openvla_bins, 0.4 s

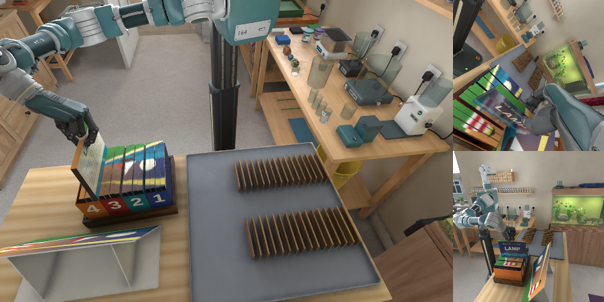R -369 -27 606, 3 84 54, 98 -13 15, 9, tips 15 36 124, 23 59 125, 6 60 125, -10 43 56, -22 41 51. Base. Camera 757, 1 -65 -76

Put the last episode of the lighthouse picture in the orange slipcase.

68 131 145 128 127 127 0 128 128 128 128 128 128 128 128 128 128 128 128 128 128 128 128 128 128
